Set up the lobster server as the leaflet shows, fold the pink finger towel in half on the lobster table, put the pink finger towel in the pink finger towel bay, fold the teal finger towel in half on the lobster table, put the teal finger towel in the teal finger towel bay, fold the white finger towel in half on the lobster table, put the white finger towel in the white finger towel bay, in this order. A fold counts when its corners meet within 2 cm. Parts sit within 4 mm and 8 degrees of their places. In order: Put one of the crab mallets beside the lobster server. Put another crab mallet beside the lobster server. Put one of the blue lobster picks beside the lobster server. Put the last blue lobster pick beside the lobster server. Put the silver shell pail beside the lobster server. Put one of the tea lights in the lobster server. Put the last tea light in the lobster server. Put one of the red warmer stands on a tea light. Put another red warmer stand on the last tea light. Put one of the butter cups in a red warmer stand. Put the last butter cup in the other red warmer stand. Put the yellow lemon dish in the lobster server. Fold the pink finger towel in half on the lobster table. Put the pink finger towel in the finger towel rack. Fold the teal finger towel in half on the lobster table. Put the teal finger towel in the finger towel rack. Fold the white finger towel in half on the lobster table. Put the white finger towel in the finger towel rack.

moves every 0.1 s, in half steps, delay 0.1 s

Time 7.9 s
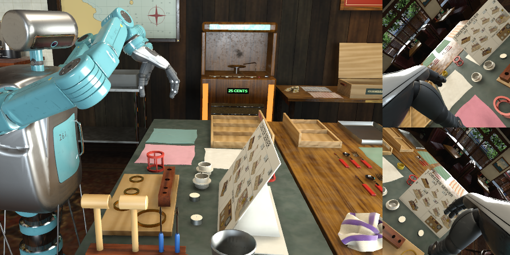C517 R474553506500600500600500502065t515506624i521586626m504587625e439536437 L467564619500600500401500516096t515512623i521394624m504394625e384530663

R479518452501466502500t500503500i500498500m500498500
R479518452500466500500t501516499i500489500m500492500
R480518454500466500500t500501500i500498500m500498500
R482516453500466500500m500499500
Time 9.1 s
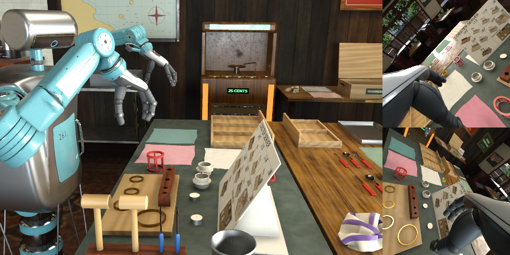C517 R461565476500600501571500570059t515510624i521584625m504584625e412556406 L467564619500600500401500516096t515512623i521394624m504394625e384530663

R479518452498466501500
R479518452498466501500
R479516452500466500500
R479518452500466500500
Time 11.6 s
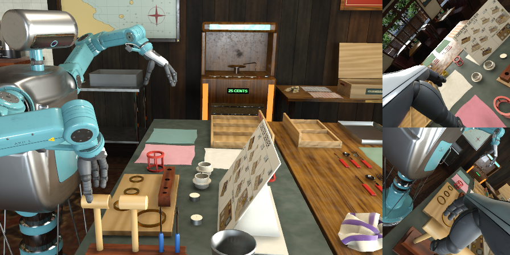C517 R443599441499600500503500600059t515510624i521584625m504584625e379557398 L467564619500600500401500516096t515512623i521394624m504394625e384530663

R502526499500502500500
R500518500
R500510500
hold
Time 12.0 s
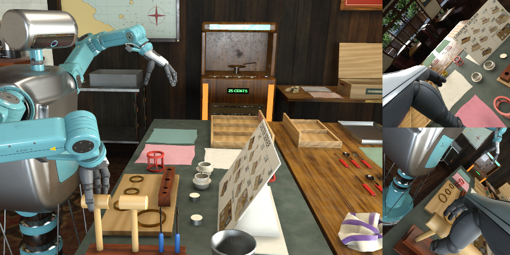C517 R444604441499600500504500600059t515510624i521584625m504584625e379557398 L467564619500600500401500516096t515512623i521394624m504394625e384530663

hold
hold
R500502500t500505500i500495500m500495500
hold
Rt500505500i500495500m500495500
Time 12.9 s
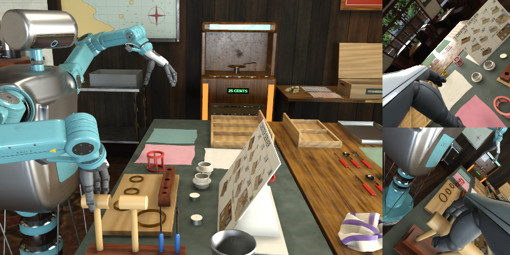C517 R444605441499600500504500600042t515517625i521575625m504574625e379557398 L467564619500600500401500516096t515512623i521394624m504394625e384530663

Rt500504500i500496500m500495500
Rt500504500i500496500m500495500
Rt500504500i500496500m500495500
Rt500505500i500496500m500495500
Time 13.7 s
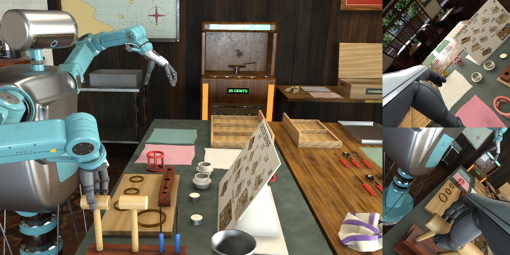C517 R444605441499600500504500600030t515522624i521568625m504568625e379557398 L467564619500600500401500516096t515512623i521394624m504394625e384530663

R500498500t502527492i499484495m500490497
R500490500
R500482500i499484495m500489496
R501474502
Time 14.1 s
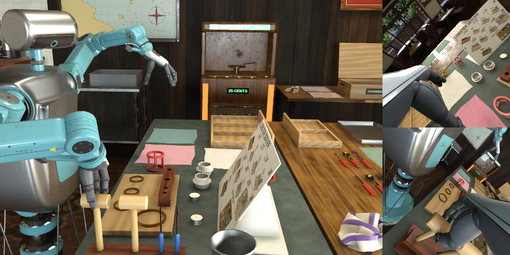C517 R444603441500600500504500600028t516524624i521568625m504567625e379557398 L467564619500600500401500516096t515512623i521394624m504394625e384530663

R500470500
R500468500
R500466500
R500466500
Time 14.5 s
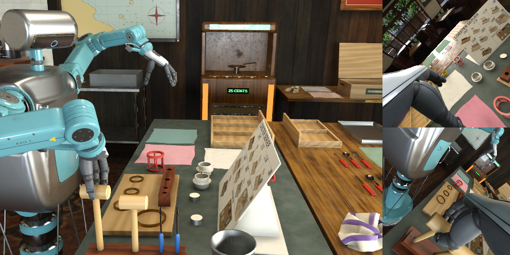C517 R444596441500600500504500600027t516524624i521568625m503567625e380557398 L467564619500600500401500516096t515512623i521394624m504394625e384530663

R499462503
R502454508500502500500
R507456528500510500500
R515470555500520500500
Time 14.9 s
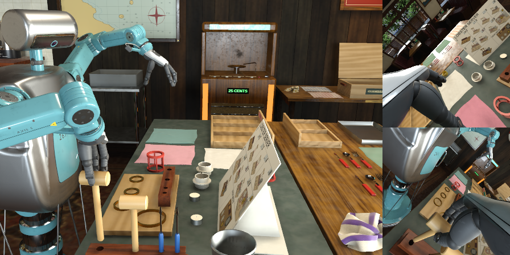C517 R444587443500600500507500600027t516524624i521567625m503567625e382558398 L467564619500600500401500516096t515512623i521394624m504394625e384529663

R521484576500528500500
R525492584502530499500
R526498585502530499500e547508506
R526500587502532499500e554512512
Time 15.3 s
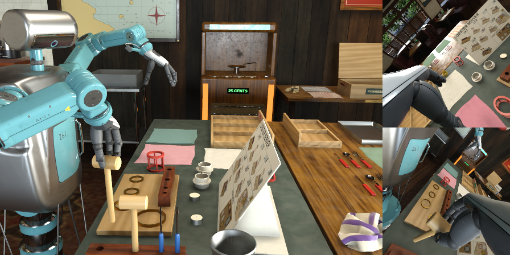C517 R449585460499600500528501596027t516524624i521567625m503567625e391561399 L467564619500600500401500516096t515512623i521394624m504394625e384530663

R526500587502532499500e561510515
R524502586502532499500
R526500585502532499500
R526500585500532500500
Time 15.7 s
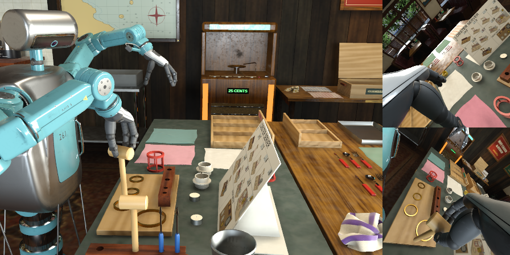C517 R454585479499600500549500587027t516524624i521567625m503567625e406563403 L467564619500600500401500516096t515512623i521394624m504394625e384529663

R526500585500532500500
R524498586502532499500
R524498586502532499500
R523500584501530497500t500525492m501490496
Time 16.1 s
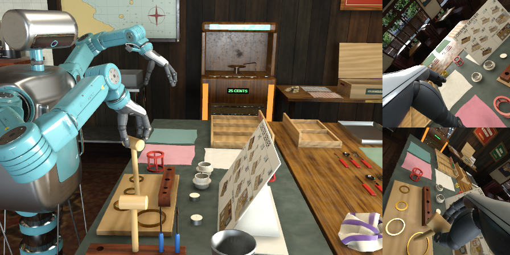C517 R460585497499600500568500573027t516524624i521567625m503567625e425563415 L467564619500600500401500516096t515512623i521394624m504394625e384529663

R523500584501530497500
R523500584500532500500
R524498586500532500500e568476590
R524498586502532499500
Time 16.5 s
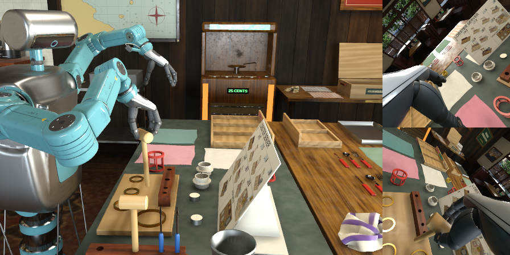C517 R465585515499600500583501556027t515524624i521567625m504567625e441560432 L467564619500600500401500516096t515512623i521394624m504394625e384529663

R526500585502532499500
R526500585500532500500
R524500586499532498500
R524498586501530497500e525478601
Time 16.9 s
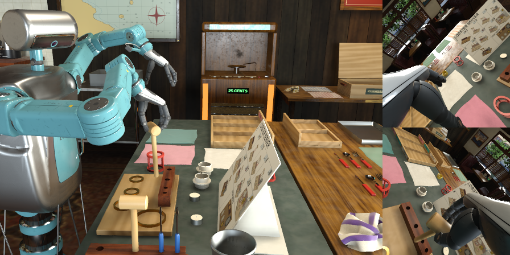C517 R470585534500600500594500534027t515524624i521567625m504567625e450556454 L467564619500600500401500516096t515512623i521394624m504394625e384529663

R524498586502530499500e513456596
R526500585500532500500e505456602
R525500579499530498500
R521500572502526499500e493476586
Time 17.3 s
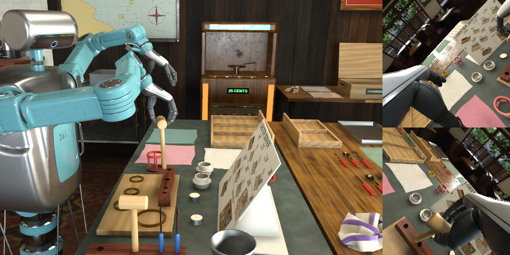C517 R476585552500600500599500512027t515524624i521567625m504567625e452549476 L467564619500600500401500516096t515512623i521394624m504394625e384529663

R517504558502520499500e487466570
R514514542502516499500e487468551
R509522527502510499500e491486533
R504524513
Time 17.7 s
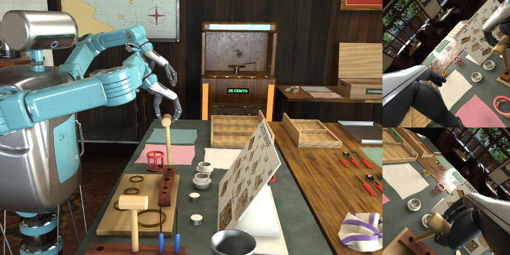C517 R479588562500600500600500500027t515524624i521567625m504567625e449544488 L467564620500600500401500516096t515512623i521394624m504394625e384530663

R502518504t502525492
R500508500500500500500
hold
hold
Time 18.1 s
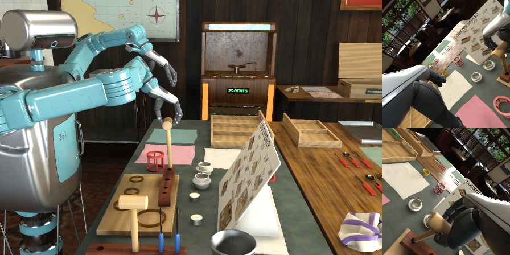C517 R479590563500600500600500500027t515524624i521567625m504567625e449545489 L467564619500600500401500516096t515512623i521394624m504394625e384530663

R500500500
R502502499501500502500
R503504501502500504500
R503504501503500505500
R503504501
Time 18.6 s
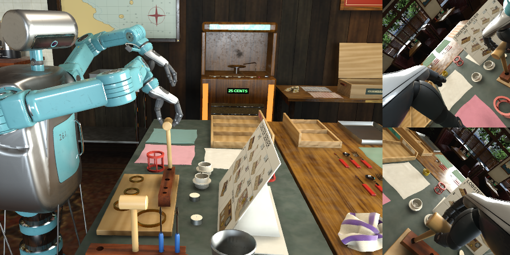C517 R479591563498600501600502500027t515524624i521567625m504567625e450546488 L467564619500600500401500516096t515512623i521394624m504394625e384530663

R504504500502500504500
hold
R502504499
R500506500
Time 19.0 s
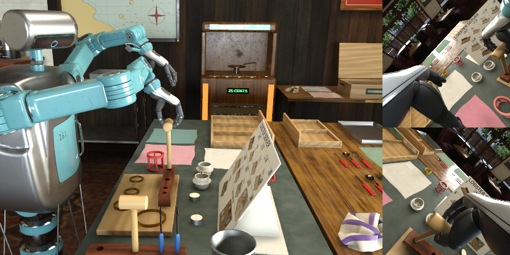C517 R480591563496600502600504500027t515524624i521567625m504567625e450546488 L467564619500600500401500516096t515512623i521394624m504394625e384530663

R500506500
R500506500
R500506500
R500508500t503525492
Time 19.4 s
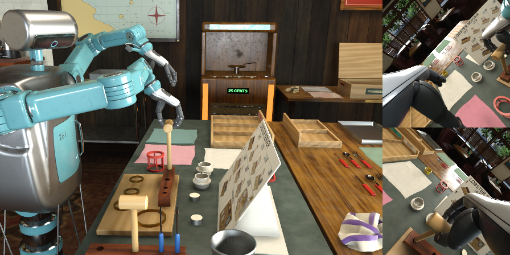C517 R480593563496600502600504500027t515524624i521567625m504567625e450547488 L467564619500600500401500516096t515512623i521394624m504394625e384530663

R500508500
R500510500
R500510500
R500510500
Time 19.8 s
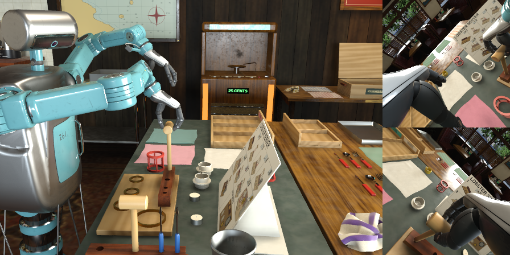C517 R480595563496600502600504500027t516524624i521567625m504567625e450548488 L467564619500600500401500516096t515512623i521394624m504394625e384530663

R500510500
R500512500
R500512500
R500512500
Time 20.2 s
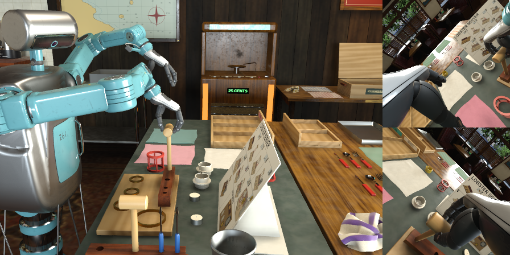C517 R480597563496600502600504500027t516524624i521567625m504567625e450550488 L467564619500600500401500516096t515512623i521394624m504394625e384530663

R500510500
R500510500
R500510500
R500512500
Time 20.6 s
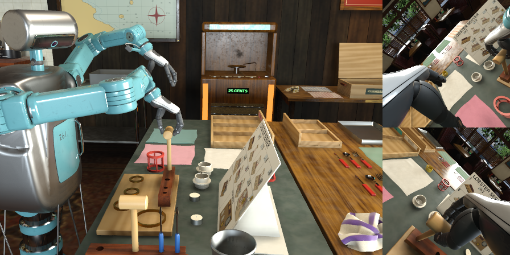C517 R480600563496600502600504500027t516524624i521567625m504567625e451551488 L467564619500600500401500516096t515512623i521394624m504394625e384530663

R500510500
R500508500
R500508500
R500508500
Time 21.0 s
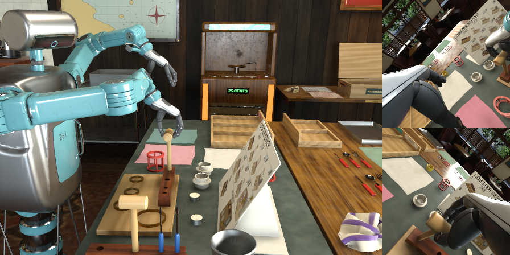C517 R480602563496600502600504500027t516524624i521567625m504567625e451552488 L467564619500600500401500516096t515512623i521394624m504394625e384530663

R500506500
R500506500
R500508500
R500500500
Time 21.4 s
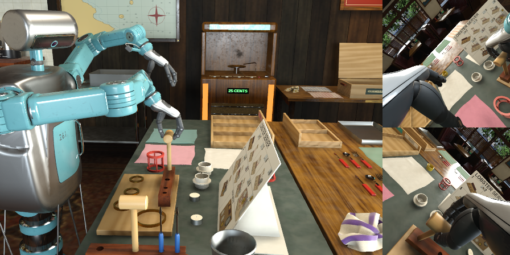C517 R480603563496600502600504500027t516524624i521567625m504567625e451553488 L467564619500600500401500516096t515512623i521394624m504394625e384530663

hold
hold
hold
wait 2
Rt501524493i500485496
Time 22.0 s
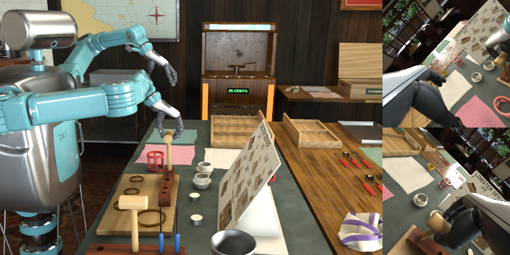C517 R480603563496600502600504500027t516524624i521567625m504567625e451553488 L467564619500600500401500516096t515512623i521394624m504394625e384530663

Rt500512497i500493498m500495498
R499500498t500499500i499500500m500500501
Ri500501500m500501500
Rt500499500i500502500m500502500
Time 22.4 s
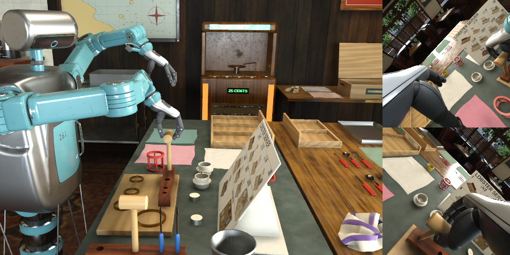C517 R480603563496600502600504500031t515522624i521569625m504568626e451553488 L467564619500600500401500516096t515512623i521394624m504394625e384530663

Rt500499500i500502500m500502499
Rt500497500i500503500m500503500
Rt500492500i500509500m500510500
Rt500488500i500514500m500514500
hold
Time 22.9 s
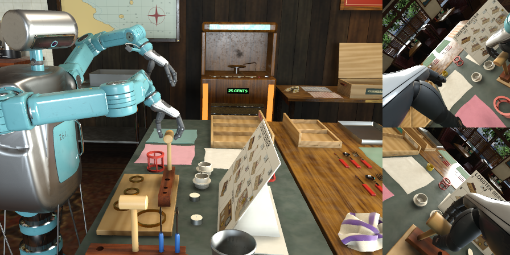C517 R480603563496600502600504500048t515515624i521578625m504578625e451553488 L467564619500600500401500516096t515512623i521394624m504394625e384530663

hold
Rt500498500
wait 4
R500494500
R500486500
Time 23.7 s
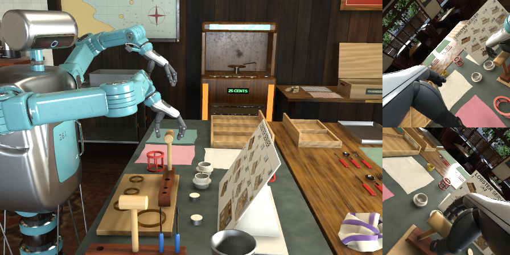C517 R480603563496600502600504500060t515509624i521584625m504584625e451553488 L467564619500600500401500516096t515512623i521394624m504394625e384530663

R500478500
R500470500
R499454498
R500442491500498500500
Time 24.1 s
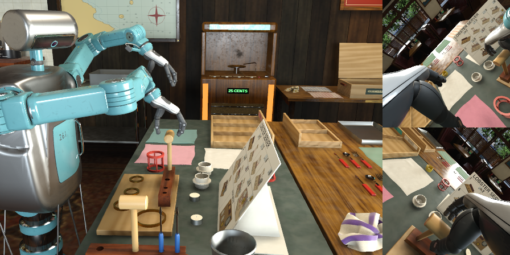C517 R480597563496600502600504500060t515509624i521584625m504584625e450549488 L467564619500600500401500516096t515512623i521394624m504394625e384530663

R499442470500488500500e499458461
R495450444500478500500e501458428
R491468422500472500500e502482399
R491488411500468500500
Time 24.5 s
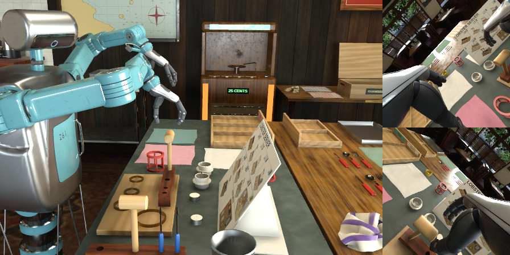C517 R479586554497600502599503511060t515509624i521584625m504584625e451543474 L467564619500600500401500516096t515512623i521394624m504394625e384530663

R489498408500468500500
R489500408500468500500
R489500408500466500500
R488500406500466500500
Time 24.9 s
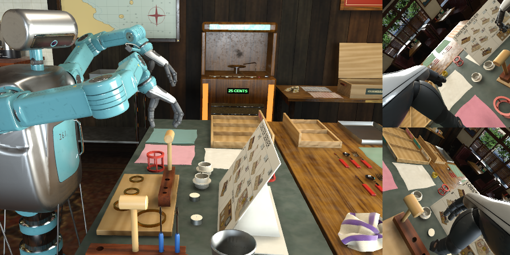C517 R477585535497600502594502534060t515509624i521584625m504584625e447547449 L467564619500600500401500516096t515512623i521394624m504394625e384530663

R488500406498466501500e457516397
R489498408498466501500e449514404
R489498408500466500500
R489498408500468500500
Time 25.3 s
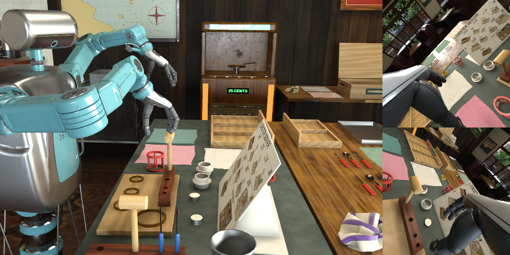C517 R474585515497600501582502557060t515509624i521584625m504584625e437551428 L467564619500600500401500516096t515512623i521394624m504394625e383529663

R491498407500468500500
R491498407500466500500
R491500407500466500500
R491498407500466500500
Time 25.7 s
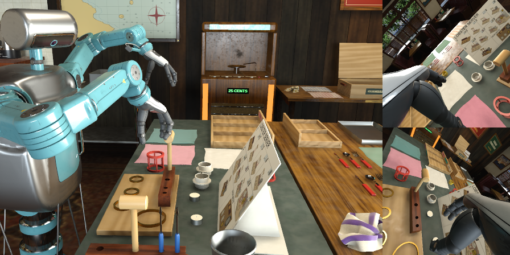C517 R472584494498600501566501575060t515509624i521584625m504584625e422556413 L467564619500600500401500516096t515512623i521394624m504394625e384529663

R491498407498466501500
R491500407498466501500
R491500407500466500500
R489498408500466500500
